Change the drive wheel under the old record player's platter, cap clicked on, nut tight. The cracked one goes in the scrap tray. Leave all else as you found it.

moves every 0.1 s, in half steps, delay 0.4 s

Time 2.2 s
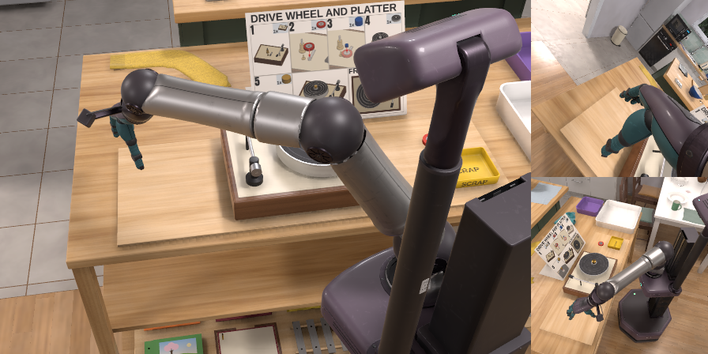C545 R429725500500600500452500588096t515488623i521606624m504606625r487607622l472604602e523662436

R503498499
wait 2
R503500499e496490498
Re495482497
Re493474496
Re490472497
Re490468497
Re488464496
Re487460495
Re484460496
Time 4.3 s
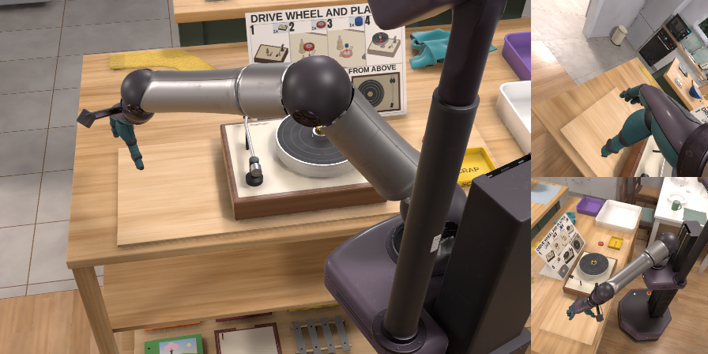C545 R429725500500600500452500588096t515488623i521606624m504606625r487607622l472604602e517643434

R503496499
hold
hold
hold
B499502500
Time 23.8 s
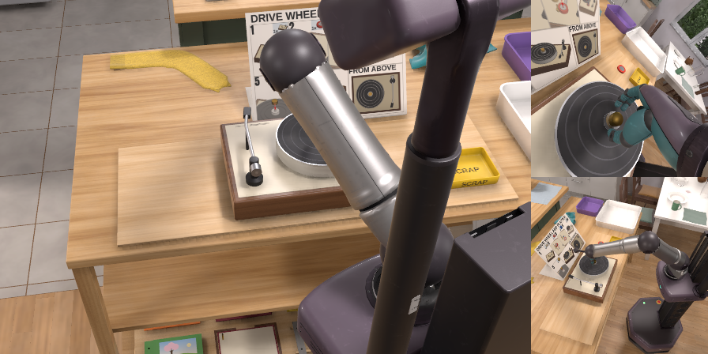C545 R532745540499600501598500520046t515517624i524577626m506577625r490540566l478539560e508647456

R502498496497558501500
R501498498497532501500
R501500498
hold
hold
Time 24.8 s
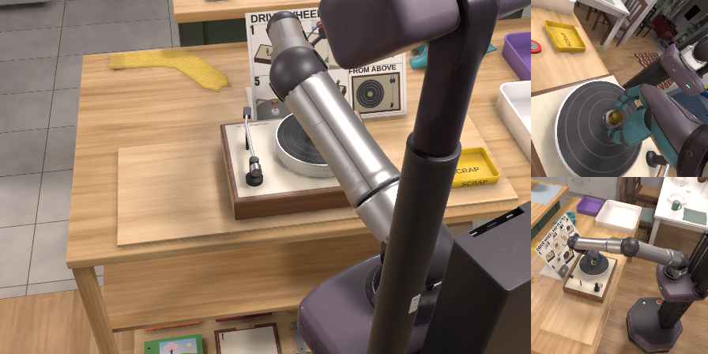C545 R532745540500600500564500423044t515517624i524576626m506576625r490540566l478539560e513666476

Rt500501499i499496499m500497499
Rt501518494i498488496m499489495r500501498l501500498
Rt503532487i497482493m499483492r500500497
Rt504535484i497480492m499482491r500500497l501500497
R501496498500492500500r500500497
R501496498500482500500t505533486i497481493m500483493r500500497l501500497
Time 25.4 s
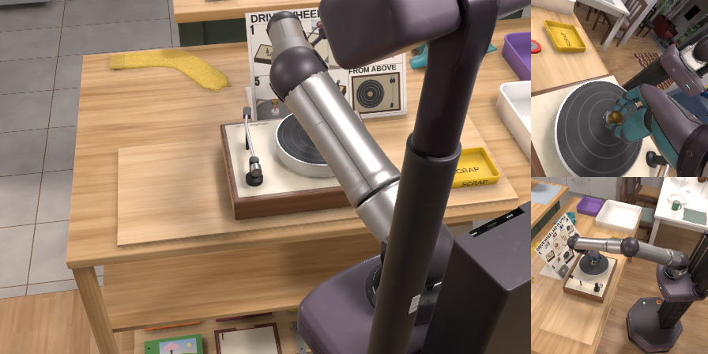C545 R532745540500600500564500423022t515528624i524565626m506565626r490540566l478539560e513666476

R501498498500462500500t504529488i497482494m500485494r500500497
R501498498500444500500t503524491i498485495m500488495r500500497l500500498
R501498498500422500500t502516495i498489497m500492497r500500497l500500498
R500498500500408500500t502513496i499490497m500493497l500500498
R500496500500398500500i498491497r500501498l500501498
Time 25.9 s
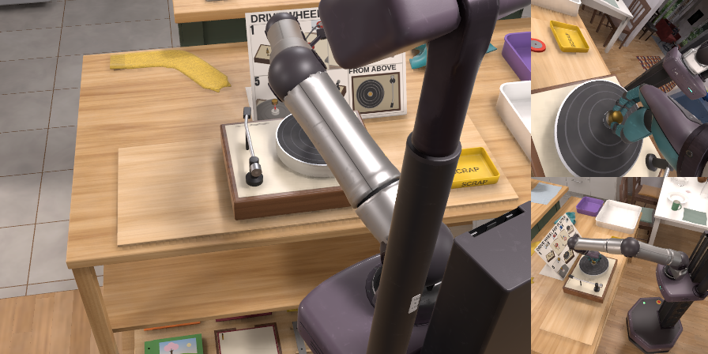C545 R532745540500600500569500428018t515530623i524564625m506563625r490540561l480539555e512665475

R501498498500394500500t501511497i499491498m500494498
R501498498500394500500l500501499e504428434
R501498498502394501500t502516496i498490497m500492497r499501499l500501499
R501498498502394501500t502516495
R501498498502392501500r500501499l500501499
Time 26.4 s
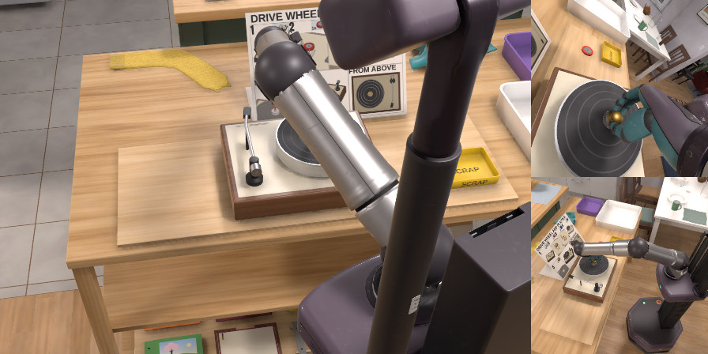C545 R532745540500600500598500480020t515529623i524564625m506564625r490540558l479540552e507656465

R501498498501392498500i499491497r500502499
R501498498501394498500
R501498498502394501500
R501498498501396503500t503517495i498490497
R499498497501404503500t502513497i499492498m499494498
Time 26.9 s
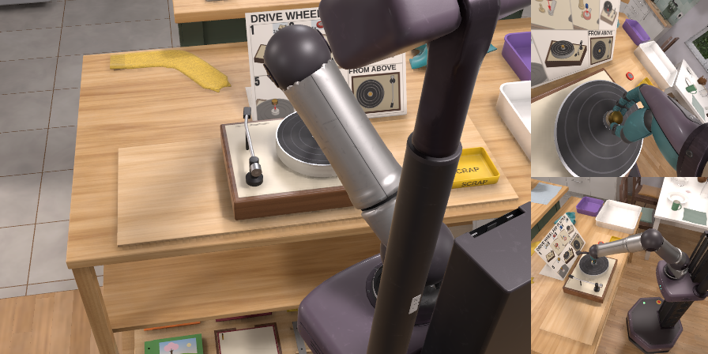C545 R532745540500600499583501556019t515529624i523563625m506563625r490542556l478541551e510641452

R499500497502416501500t502511497i499493498m499495498
R499500497502426501500
R499500497502432501500t502513497i499492498e638490531
R501500498500436500500t502515496i498491497m500493497e648500529
R499500497500438500500t502519494i498489496m500491496e652514530
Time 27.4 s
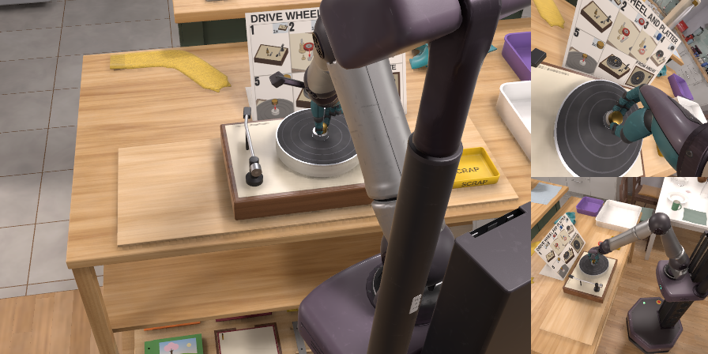C545 R532745540500600499522501598019t515529624i524564625m506563625r490543556l478542551e528630450

R499502497499438502500e663528531
R499502497499432502500t502520493i499488496e672546531
R499502497499428502500t503522492m500490496e679568530
R499502497498418504500t503523492i498487496e682596532
R499500497498408504500t504523492e679624535
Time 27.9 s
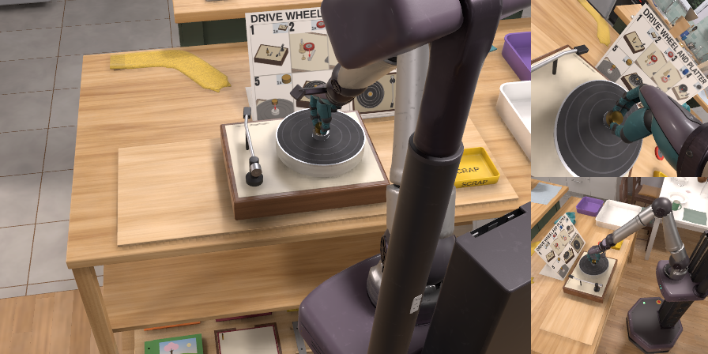C545 R532745540501600500473501596019t515529624i523563625m506563625r490543556l478542551e557628456

R501498498498400504500t504522492
R501498498498396504500t504521493i498489497m500492497
R499498497498394504500t503519494i498490497m500493497
R499498497499394502500t502517495m500494498
R499500497499394502500t501515495i499491497m500495498
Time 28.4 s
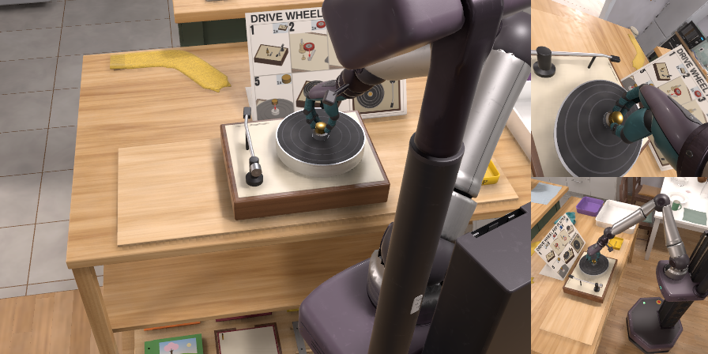C545 R532745540502600500424501565019t514529624i524563625m506562625r490543556l478542551e593642462

R499500497499392502500t500514496m500496498
R500500496497392501500t499513497i499492498
R500500496498392499500t499514496i498491497
R498500495498394499500t500516495i498489497m500494497
R499502497498394499500e402542559
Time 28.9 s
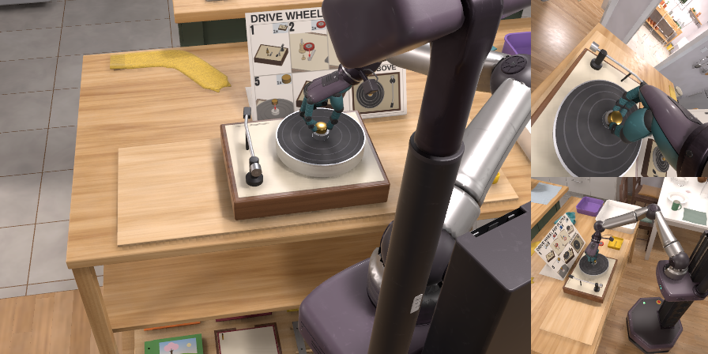C545 R532745540500600501400500493019t517529624i524564625m506562625r490543556l478542551e607669473

R499500497496398498500m500493497e402536552
R499500497497406496500t501517494e408526541
R500500496497424496500i498488496m500492497
R500500496499444497500
R500500496499466497500t501518494i498487496
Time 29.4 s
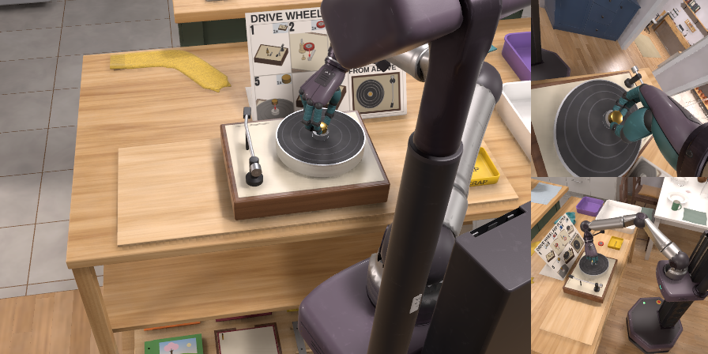C545 R532745540499600501434500425019t515530624i524564626m506563625r490543556l478542551e593681486

R500500496499482497500t502519494m500491497
Rt502521493
Rt502520493
Rt502519494m500493497
Rt502517495i498490497m500494498
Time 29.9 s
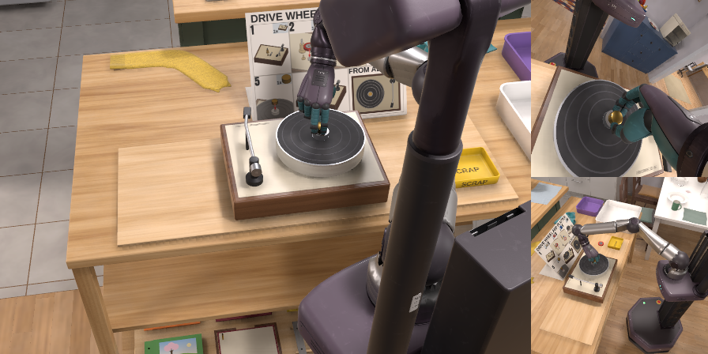C545 R532745540499600500475500403019t514529623i524563625m506563625r490543556l478542551e579684492

Rt502512497i498492498m500496498
R501500498500504500500t501504499i499497499m500498499
R501500498500506500500t500499500i500501500m500501500
R501500498500508500500t500497500i501503500m500503500
R501500498500510500500t500496500i500505500m500505500
R501500498500520500500t501487500i500514500m500514500r500498504l500499504
R501498498502534501500t501490500i500511500l500499503
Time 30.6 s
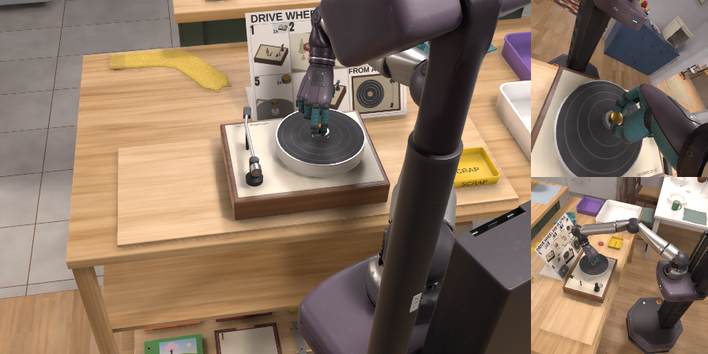C545 R532745540500600500475500403020t514528624i524564625m506563625r490543556l478542551e578684492

R501498498502564501500t501494500i500507500m501507500r500498507l501498505
R501496498502592501500r500500504l500500503
R501496498500618500500r500500504l500500503e608476447
R499496497500634500500l500500502
R500496496499644502500r500500502
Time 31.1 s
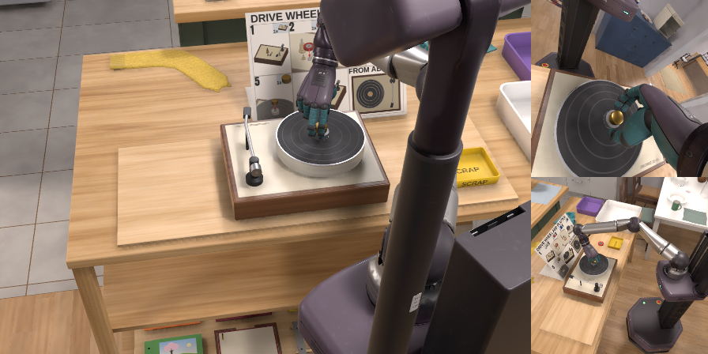C545 R532745540500600500456500410046t515516624i524577625m506577625r490541561l478540554e584683491

R500496496501648503500l500500501
R500496496501648503500r500499501l500500501
R498498495502646501500r500499501
R498498495502640501500l501499501
R498500495504632502500
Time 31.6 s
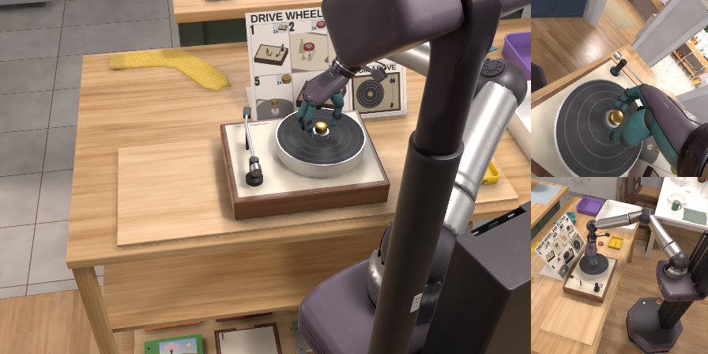C545 R532745540501600500401501485046t515516624i524577625m507577625r490541565l478540558e605673477

R502498496504614502500
R504494497504592500500
R504492500504574500500e347420468
R503492499504564500500e351442470
R501494498503562499500e346458469
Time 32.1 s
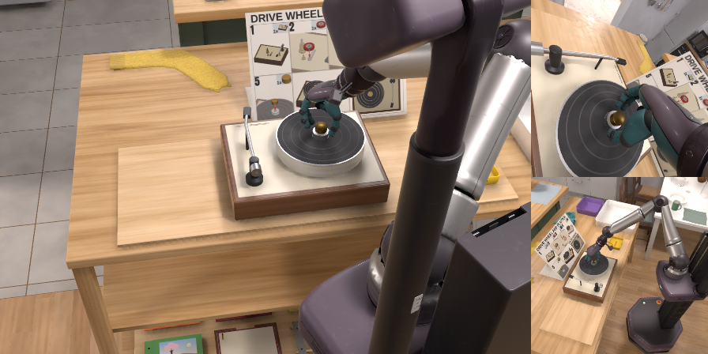C545 R531746539501600498428502569046t515516624i524577625m507577625r490540566l479539559e598648464

R501494498503560499500
R500492500501560498500
R500492500501560498500e352494468
R500492500501562498500e368504470
R499492502501566498500e383512473
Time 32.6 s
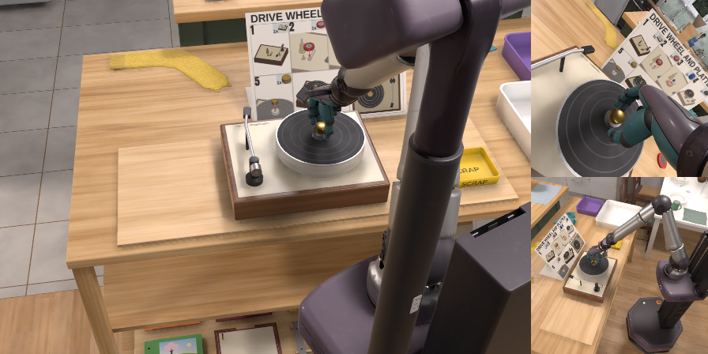C545 R532746539500600499474501596046t515516624i524577625m507577625r490540566l479539559e566630458

R501494503502586496500e378526478
R501496503502608496500
R499496502502628496500
R498496499502638496500
R496496498501644498500
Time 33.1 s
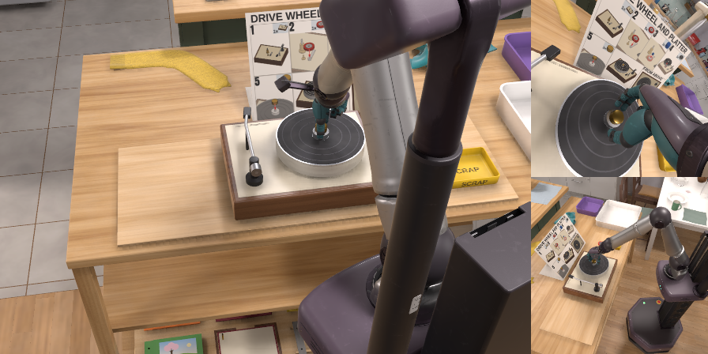C545 R532745539499600499520501598046t515516624i524577625m507577625r490540566l479539559e537629452

R497498496501646498500
R497498496498646499500
R497500496498646499500e490596590
R499500497497640501500
R499500497497628501500
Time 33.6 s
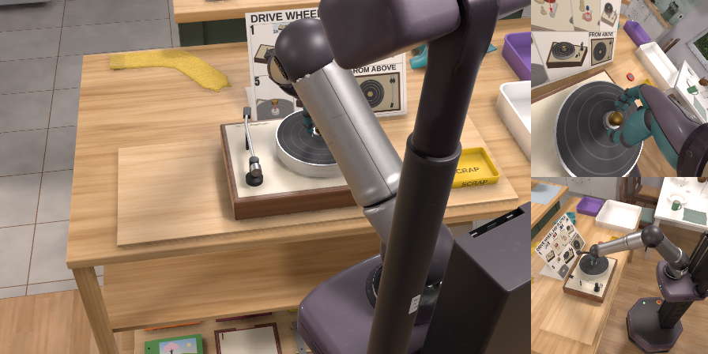C545 R532745540499600501592500540046t515516624i524577625m507577625r490540566l479539559e514639453

R501500498497602501500
R500500496497574501500
R500498496497544501500
hold
R501498498
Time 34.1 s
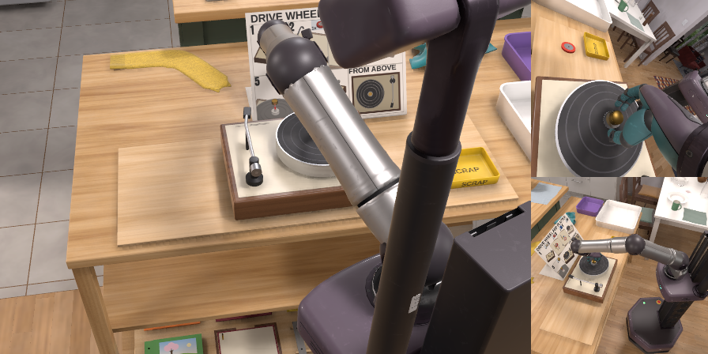C545 R532745540501600501582500443046t515516624i524577625m507577625r490540566l479539559e512658470

hold
hold
Rt500509500i499490500m500491500
Rt500511500i499488500m500488500
Rt500511500i500488500m500488500
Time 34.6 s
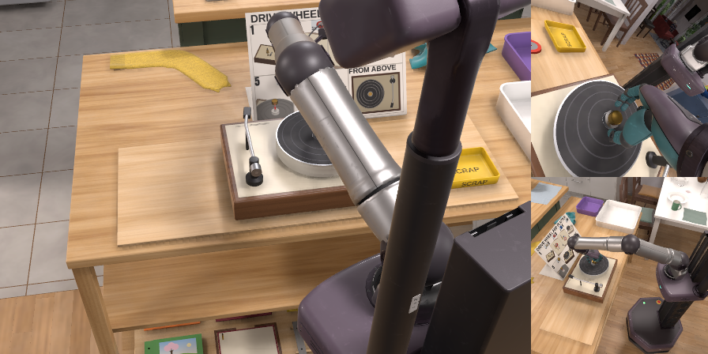C545 R532745540501600500565500424046t515516624i524577625m507577625r490540566l479539559e515664476

Rt500507501i500494500m500495500
Rt500502501i500499500m500497500
Rt500502499i499496499m500497499
Rt501518493i498488496m499490496r500501498l500500498
Rt503530488i498482494m499485493r500500497
R503498499500496500500t503527489i498484494m499487494r500500497l501500497
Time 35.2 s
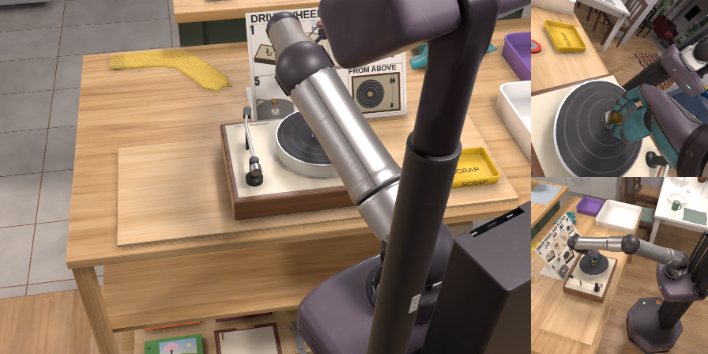C545 R532745540501600500565500424023t515527624i524566626m507565625r490540566l479539559e516664476

R503498499500488500500t503526490i498483495m499487495r500500497
R503498499502474501500t503525491i498484495m500488495r500500497l501501498
R503498499501454503500t503522492i498486496m500490496r500500497l500500498
R503498499501434503500t502518494i498488496m500492497r500500497l500500498
R502498501500414500500t502514496i498491497m500494498l500500498
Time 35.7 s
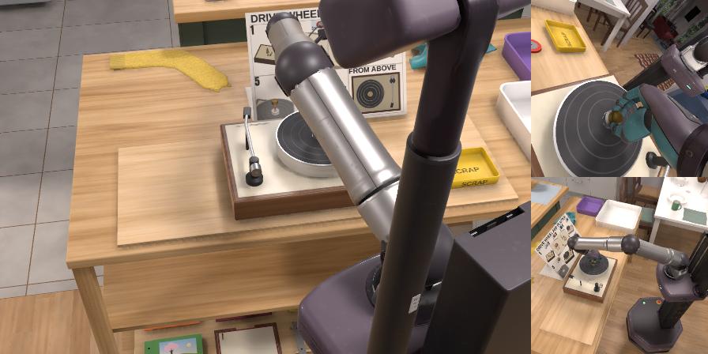C545 R532745540501600500566499424018t515530624i524564625m506562624r490540563l479539557e515664476

R500498500500402500500t502511497i498492498m500496498r500501497l500501498
R500498500500396500500t502509498i499493499m500496499l500501498
R500498500500394500500t502508498i499494498m500496499
R500498500502392501500i499493498r499501499l500501499
R500498500502392501500t502508498i499494498m500497499
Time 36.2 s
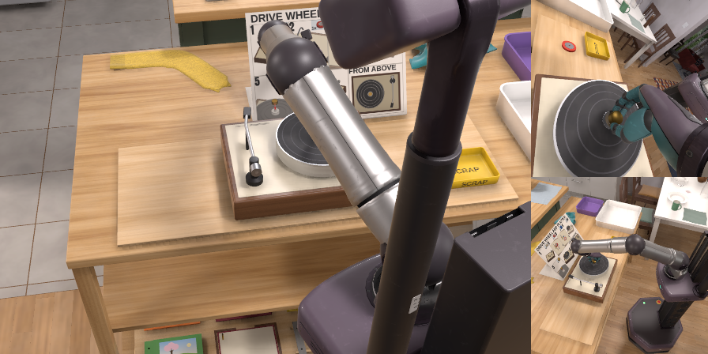C545 R532745540500600500594500465019t514529624i524564625m506562625r490540558l479540553e511655467

R498498499502392501500t502510498m500496499r500501499l500501499
R498498499500392500500t503512497i499493498m500495498r500502499e545440458
R498498499502392501500t503513497e557444469
R498498499502394501500t503512497e569448481
R498498499502394501500
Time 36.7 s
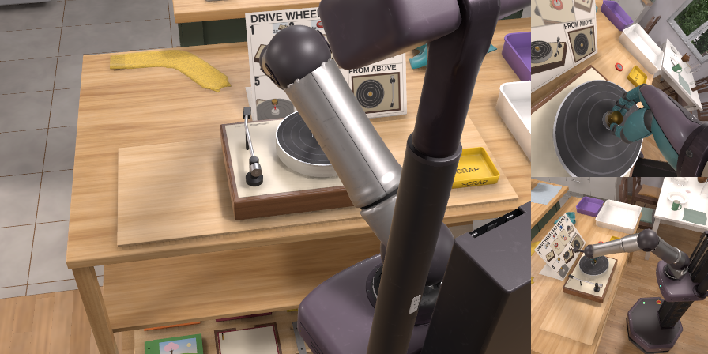C545 R532745540500600500594500534020t514528624i524564625m506562625r490541557l478541551e511644456

R498498499502398501500
R498498499501408503500
R497500496501420503500
R497500496499428502500e631486527
R497500496500434500500
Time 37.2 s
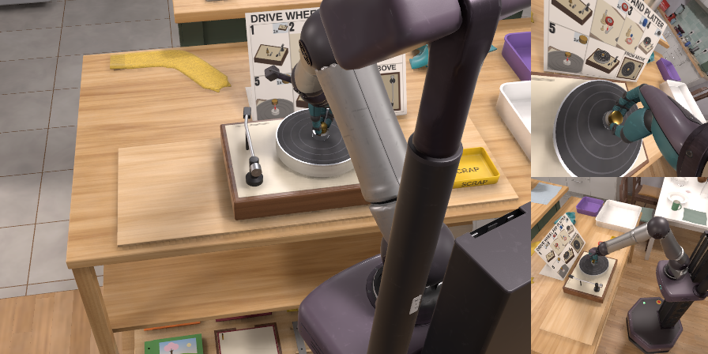C545 R532745540501600499542500591019t515528624i524563625m506562625r490543556l478542551e523632450

R499500497500436500500
R500500496499438502500e661522530
R500500496499434502500e673540529
R498500495499430502500e678562528
R498500495499422502500e684588529
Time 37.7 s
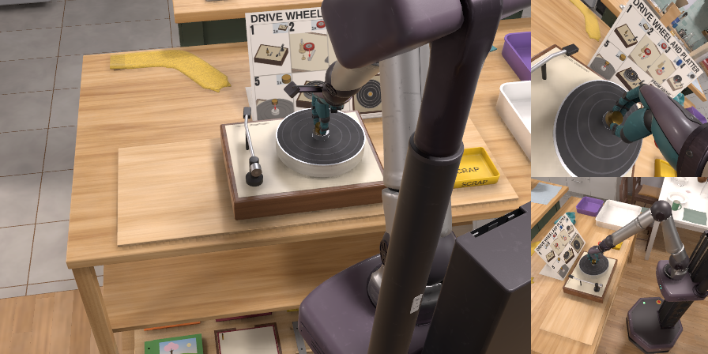C545 R532745540501600500486501599019t515528624i524563625m506562625r490543556l478542551e549628455

R498500495498412504500e684618533
R500498496498404504500e666642537
R500498496498398504500
R500498496498394504500
R500498496499392502500
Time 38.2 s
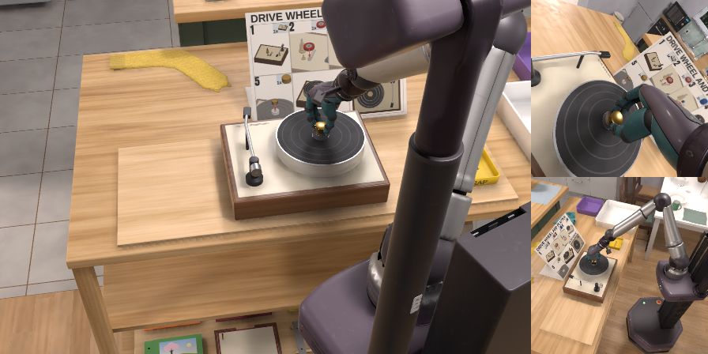C545 R532745540502600500439501579019t515528624i524563625m506562625r490543556l478542551e584636460

R500498496499394502500
R500498496499394502500
R500498496500394500500
R500498496500394500500
R500498496498394499500e415548565
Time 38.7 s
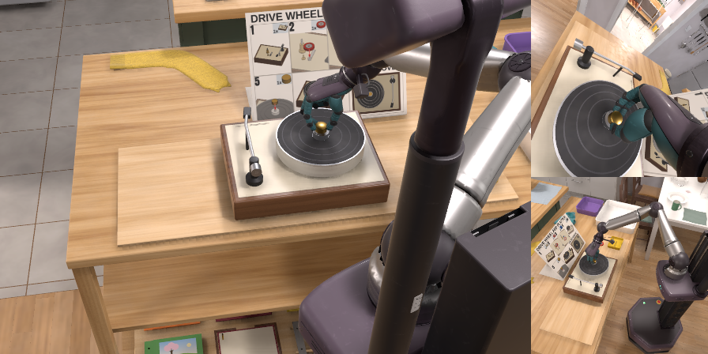C545 R532745540500600500400500507020t515528624i524563625m506562625r490543556l478542551e609670472

R500498496498394499500e406540561
R502498496499396497500e401532553
R502498496499404497500t502511497m500496499
R502498496499416497500
R502498496498436499500
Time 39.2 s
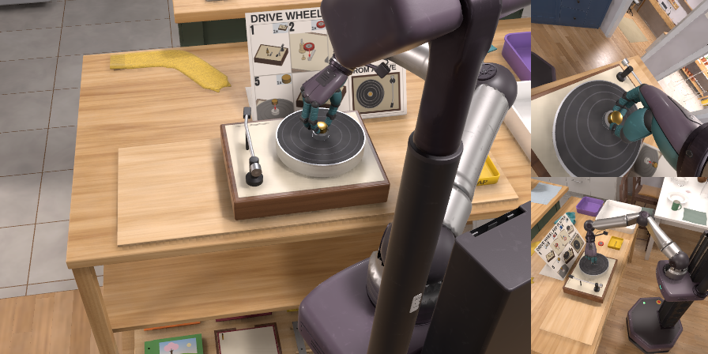C545 R532745540499600500419500441019t516528624i524564625m506562625r490543556l478542551e599680483

R502498496500456500500t502510497
hold
R504498497501490498500
Rt502512497
Rt502513496m500496498
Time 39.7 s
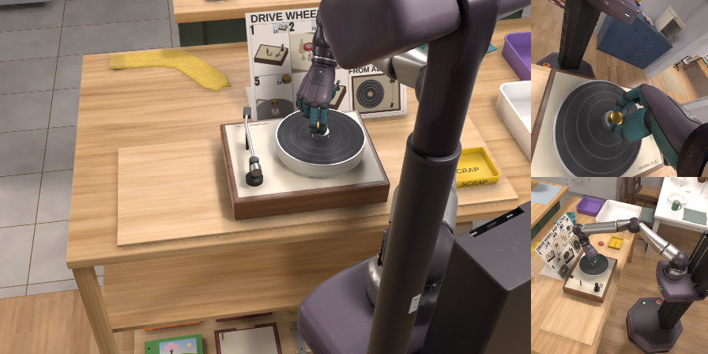C545 R532745540499600500470499405020t516528624i524564625m507562625r490543556l478542551e581685492

Rt502514496i499492498
Rt502513497i499493498
R502498496500504500500t501506499i499496499m500498499
R504498497500506500500t500499500i500501500m500500501
R504498497500508500500t500497500i500503500m500502500
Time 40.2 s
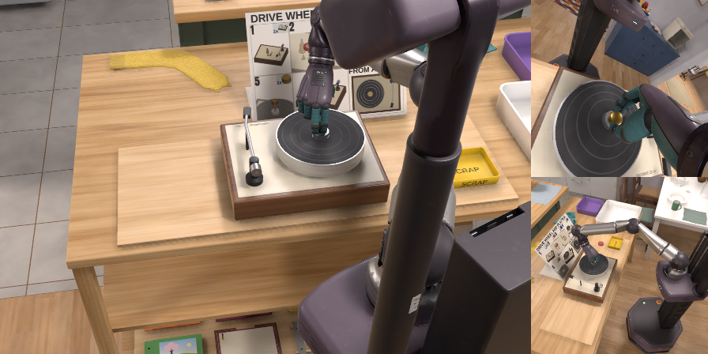C545 R532745540500600500477500403020t516528624i524564625m507562625r490543556l478542551e579685492

R503498499501510498500t501496500i500504500m500504500
R501498498503518499500t501489500i500512500m500514499r500498502l500499502
R499498497502528501500m500516499r500499504l500499503
R499500497502552501500t500494500m500510500r500497504l501498506
R499500497500580500500m500502500r500499505l500500504e573496474
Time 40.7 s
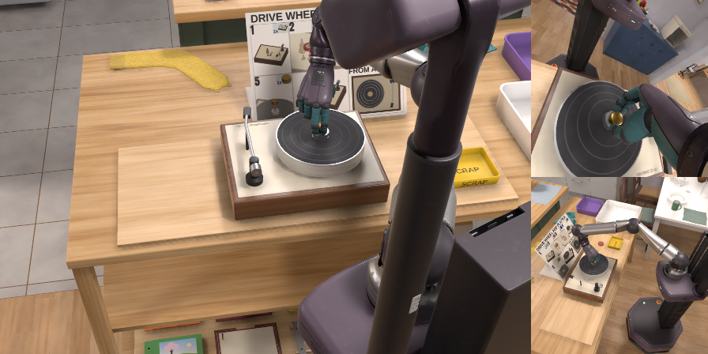C545 R532744540500600499474499403024t515526624i524566626m506564626r490543556l478542551e579685492

R501498498500610500500r500500504l500500502e602486455
R501496498501630503500r500500504l500500502e618472436
R501496498501642503500r500500502e618450420
R499496497501646503500r500500502e600430411
R499496497501648503500r500500502l500500501e570404408
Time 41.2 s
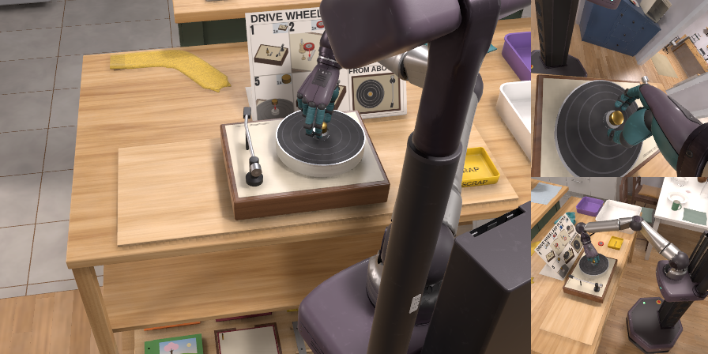C545 R532745540501600500442501418046t516516624i524577626m507578625r490540562l478540556e586684490

R497496496501648503500l500500501
R498498495501642503500
R498500495504632502500
R500500496504618502500l501499501
R500496496504598502500
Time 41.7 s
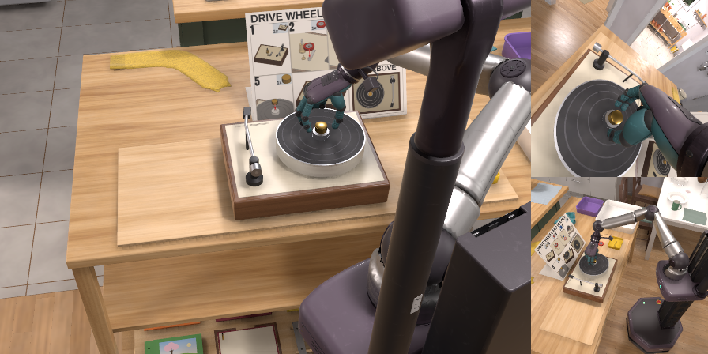C545 R532745540502600499400502508046t515516624i524577626m507578625r490540566l478540558e607672474

R501492498504580502500
R503492499504570500500e339422470
R503492499503564499500
R501494498503562499500
R499494497503562499500e337476469
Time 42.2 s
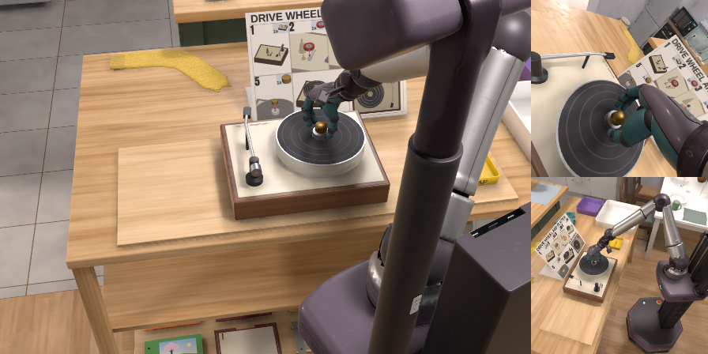C545 R532746539500600498443502582046t515516624i524577626m507578625r490540566l479539560e589640462

R498492499503562499500e345490467
R500492500501562498500e362500469
R502494501501562498500e380508474
R502496501501576498500e381520477
R502496501501596498500e378532482
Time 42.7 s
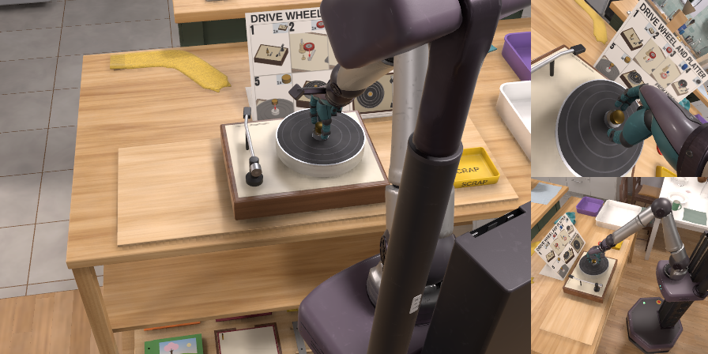C545 R532745539500600499487501599046t515516624i524577626m507578625r490540566l479539560e556628456

R500496500501616498500e382544491
R498496499502632496500e395558509
R499498497499642497500
R499498497499646497500
R497500496498646499500
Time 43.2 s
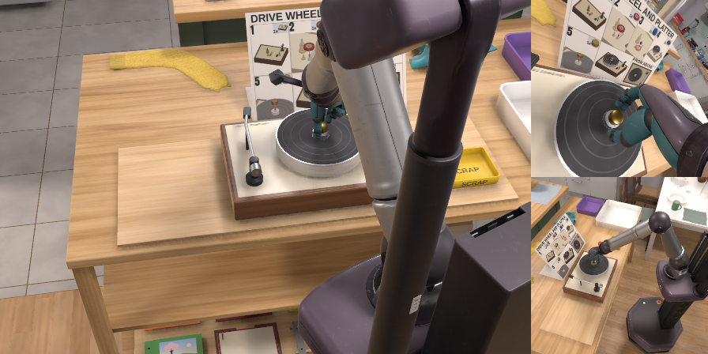C545 R532745540499600499543501590046t515516624i524577626m507578625r490540566l479539560e530630451

R497500496498646499500
R497500496498642499500
R499502497497634501500
R499502497497618501500
R501500498496590503500
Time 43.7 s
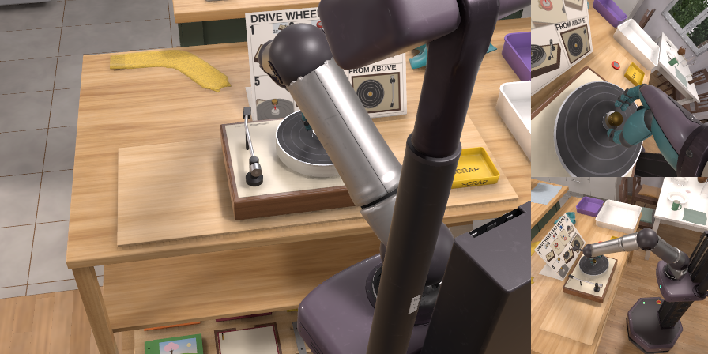C545 R532744540500600501600500509046t515516624i524577626m507578625r490540566l479539560e512644457

R501498498496558503500
R502498496497530501500
hold
hold
R501500498
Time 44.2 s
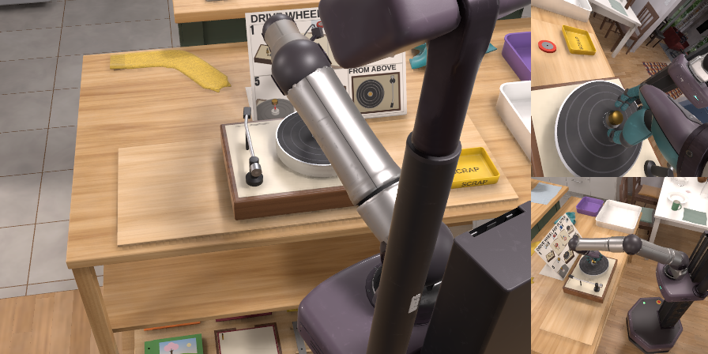C545 R532744540501600501571500430046t515516624i524577626m507578625r490540566l479539560e514661474

hold
Rt500503500i500496500m500497500
Rt500512500i500487500m500488500
Ri500487500
Rt499510500i500493500m500490500
Rt499503500i500497500
Rt500502499i499495499m500499499
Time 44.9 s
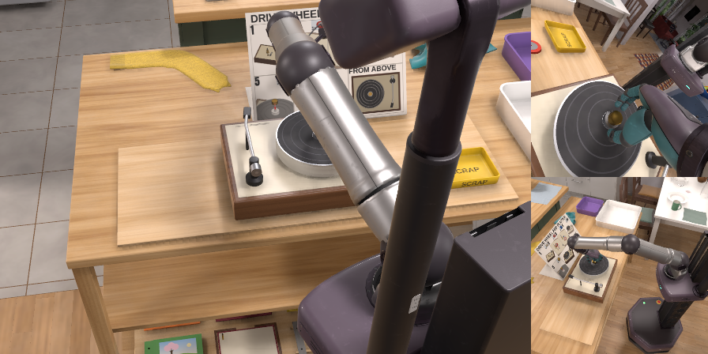C545 R532744540501600500565499424045t516517624i524576626m506577625r490540566l479539560e516664476

Rt502519494i498487496m499492496r500500498l500501498
Rt504532487i497481493m499486493r500500497l500500497
Rt504533486i497481493m499486494r500500497l501500497
R501498498502494501500i497481493m500486495r500500497l501500497
R501498498502484501500t504529488i497482494m500487495r500500497
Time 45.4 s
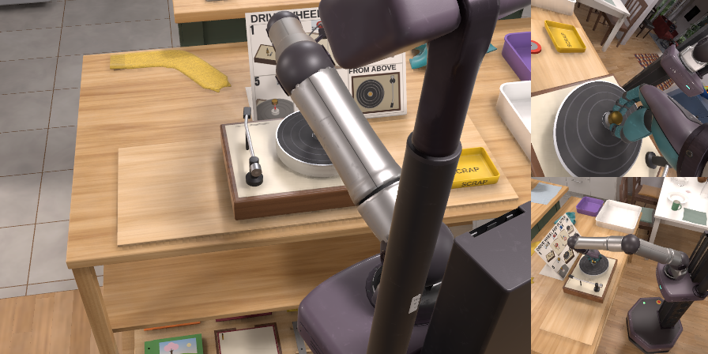C545 R532744540501600500565499424022t515527624i524565626m506565625r490540566l479539560e516664476

R503498499502464501500t503526490i497484495m500489496r500500497l500500498
R503498499500446500500t503522493i497487496m500491497r500500497l500500498
R503498499500426500500t502516495i497489497m500494498l500500498e481454456
R503498499500410500500t501511497i498491498m500496499r500501497l500501498e482442445
R501498498501402503500t501508498i498493498m500498499
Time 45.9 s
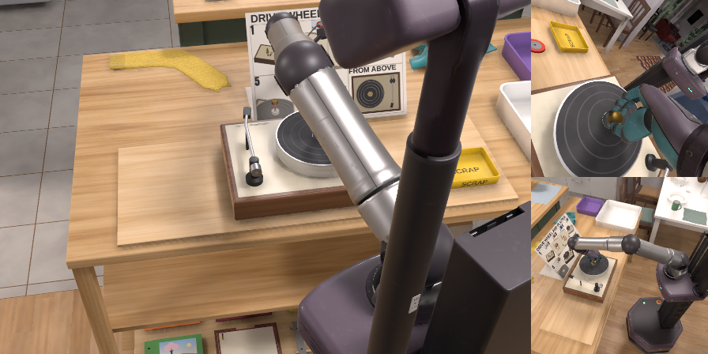C545 R532745540500600500571499430018t515530624i525563626m506563624r490540561l479539555e515662475

R501498498502398501500t501506499i499494498m500499500l500501499
R501498498500398500500t501506499r499501499l500501499
R499498497500398500500t501508498
R499498497500398500500t501511497i499493498m500498499r500501499
R499498497502398501500m500497499r500501499l500501500
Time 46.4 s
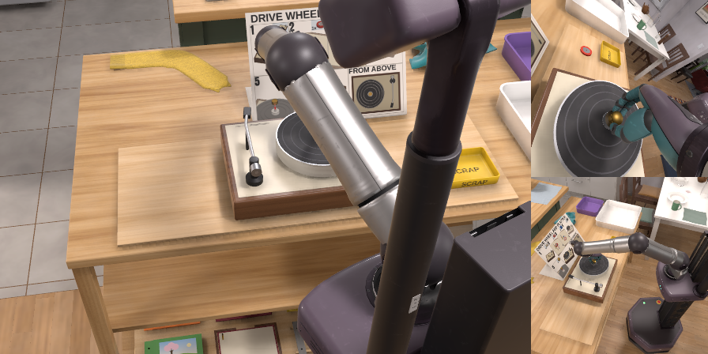C545 R532745540500600500598500478020t515528624i524563626m506563624r490541558l479540552e511653466

R499498497502398501500t501513496i498491497m500496498
R501498498502398501500t502514496m500495498r500501499
R501496498500398500500t502514496i498490497
R501496498500398500500t502516495i498489497m500494498
R501496498502402501500t501517495i498488497m500493498
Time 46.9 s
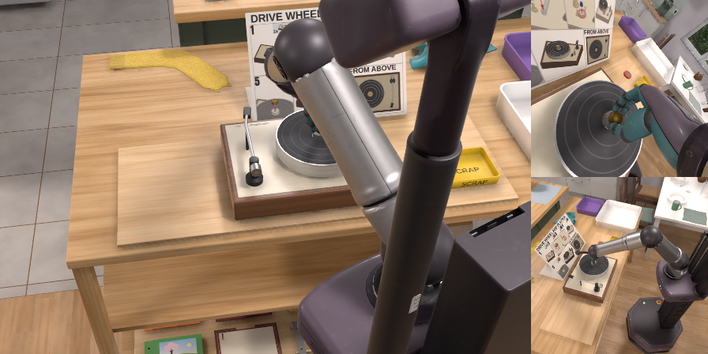C545 R532745540500600500586500552020t515529624i525563626m506563625r490542556l478542551e514640454

R499498497501408503500i498488496
R499498497501416503500t501516495m500494498
R499498497499426502500t502514496i498490497e641488528
R501498498499434502500t502512496m501495498e647498527
R501498498499438502500i498491497
